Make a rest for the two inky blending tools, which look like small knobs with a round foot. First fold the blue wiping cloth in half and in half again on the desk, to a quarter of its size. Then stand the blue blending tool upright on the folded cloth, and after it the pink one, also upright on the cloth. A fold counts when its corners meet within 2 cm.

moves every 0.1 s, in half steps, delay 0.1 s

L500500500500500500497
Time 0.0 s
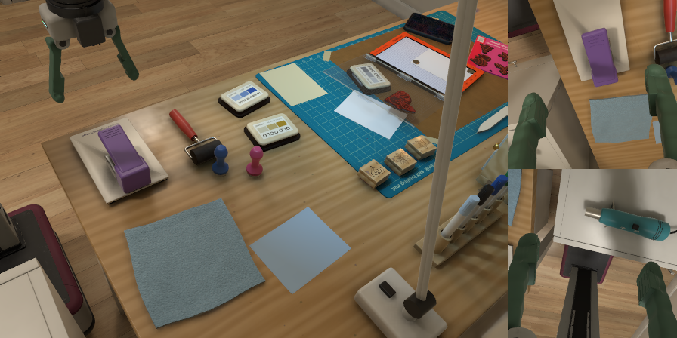C548 R429576291500600500418500443100e372538300 L446597380500600500582500557100e452523435

L504504495500490500500
L507510485500476500491
L510518476501460503500
L513524466501446504488
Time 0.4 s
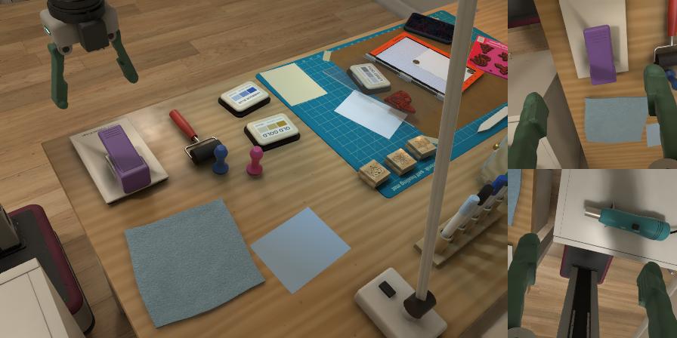C548 R429576291500600500418500443100e372537300 L448599377499600500570501571092e453543436

L515528461501438504500
L516528459501436503494
L513526460501436503500
L513526460501436503493
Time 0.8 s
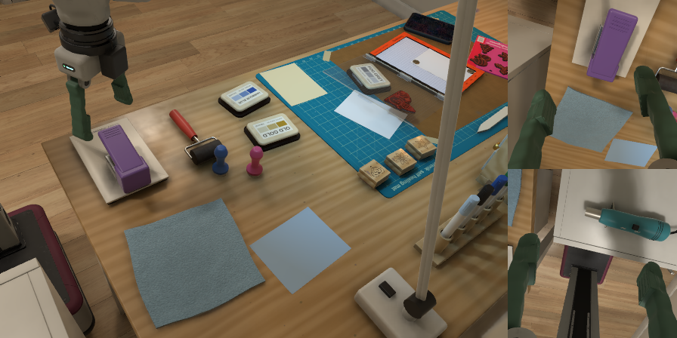C548 R429576291500600500418500443100e372538300 L451605368495600499529502596080e453565426

L515528461499438504500
L517528459497438503493
L517526459497436501500
L515526461497436501492
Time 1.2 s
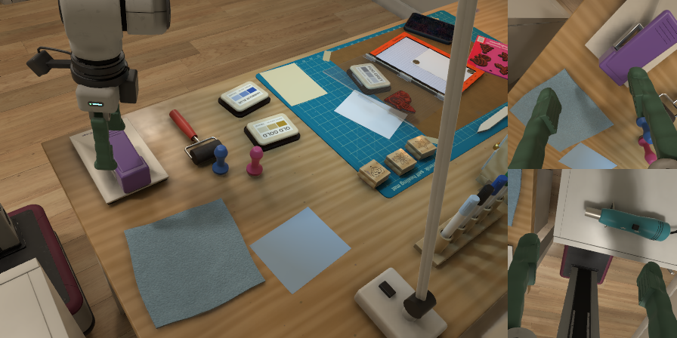C548 R429576291500600500418500443100e372537300 L455611358493600496480503598069e451575417

L515526461496438501500
L517526459496438501493
L517526459496436501500
L517526459496436501493
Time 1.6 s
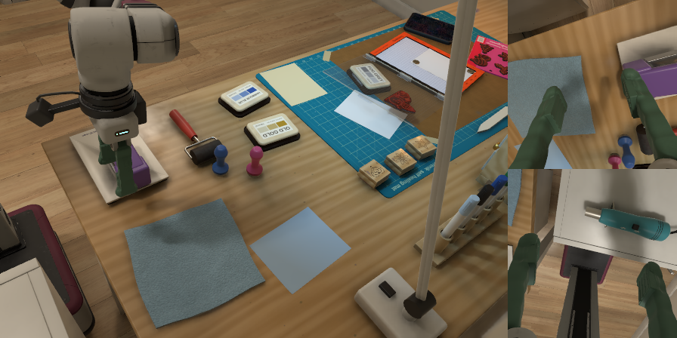C548 R429576291500600500418500443100e372537300 L458618349495599491436504577058e449581410

L517528461494438500500
L517526461494438498493
L517526461496436499500
L517526459496436499493
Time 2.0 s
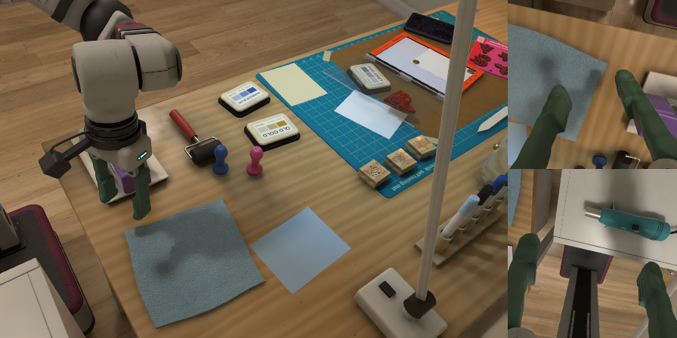C548 R429576291500600500418500443100e372537300 L462625339501599487405506531045e446586403

L517526459495438496500
L517526461495438496493
L517526461495436496500
L517526461495436496496
